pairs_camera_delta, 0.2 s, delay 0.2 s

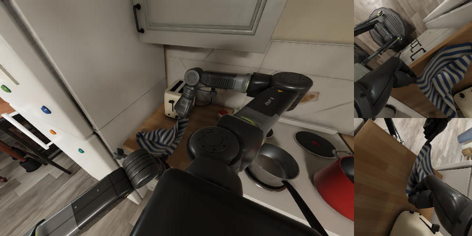R 52 -9 643, 13 39 91, -57 78 -25, 0, tips 15 39 125, 20 52 126, 7 45 63, -10 43 56, -22 42 51. L -49 169 504, 36 -24 90, 17 -93 -31, 0, tips 11 -43 125, 17 -54 126, 6 -45 63, -10 -43 56, -22 -42 51. Camera 563, 0 -74 -67

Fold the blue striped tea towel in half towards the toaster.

R: position x=-29 y=-57 z=-29 rotation rx=+11.8 ry=+1.5 rz=+1.6 thumb thumb_x=+2 thumb_y=+17 thumb_z=-6 index index_x=-1 index_y=-17 index_z=-7 middle middle_x=+0 middle_y=+0 middle_z=+0 ring ring_x=+0 ring_y=+0 ring_z=+0 little little_x=+0 little_y=+0 little_z=+0 | L: position x=-31 y=-74 z=-50 rotation rx=+4.6 ry=-0.6 rz=-3.4 thumb thumb_x=+5 thumb_y=-19 thumb_z=-7 index index_x=+3 index_y=+17 index_z=-7 middle middle_x=+0 middle_y=+1 middle_z=+0 ring ring_x=+0 ring_y=+0 ring_z=+0 little little_x=+1 little_y=+1 little_z=+0
